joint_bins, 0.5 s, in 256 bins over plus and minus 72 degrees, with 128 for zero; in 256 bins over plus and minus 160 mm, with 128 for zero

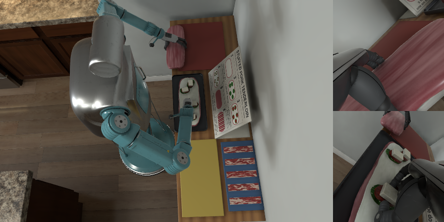R joints 55 32 -97 101 49 -35 4, 337 -22 886, 0 0 -100, 25 97 0, 16, tips 17 25 107, 17 67 108, 6 45 63. L joints -31 62 -10 97 8 -1 48, 328 430 865, 23 -8 -97, -95 17 -24, 96, tips 16 21 118, 22 -111 121, 2 -106 122. Torso joints 451. Base. Camera 288 -636 2367, -4 39 -92, 99 -11 -9

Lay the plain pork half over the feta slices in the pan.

128 128 128 128 128 128 128 50 128 123 130 126 135 131 128 128 128 129 127 128 127 128 129 128 255 130 133 126 128 124 125 127 116 126 128 128 128 128
